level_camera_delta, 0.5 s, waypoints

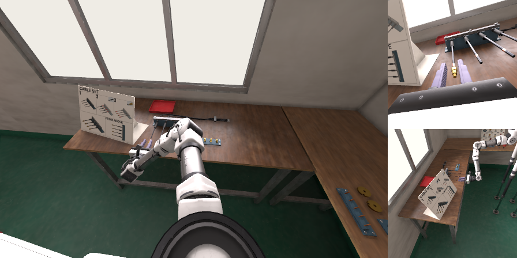R -271 651 533, 10 18 98, 99 0 -10, 27. Base. Camera 1475, 0 71 70, 100 0 0

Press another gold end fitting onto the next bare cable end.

R549464494475500503500 B500500500
